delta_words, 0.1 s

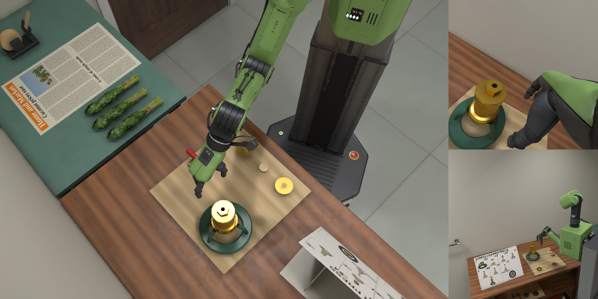R -82 1068 414, 5 99 -9, -73 -3 -68, 51, tips 15 1 124, 15 92 125, 7 43 70, -10 40 62. Camera 1271, -4 90 44, 100 4 0

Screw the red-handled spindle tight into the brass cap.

R left 21 down 22 away 44 tipaway 1 cw 7 open 1t499500500i500499500m500500503r500500503
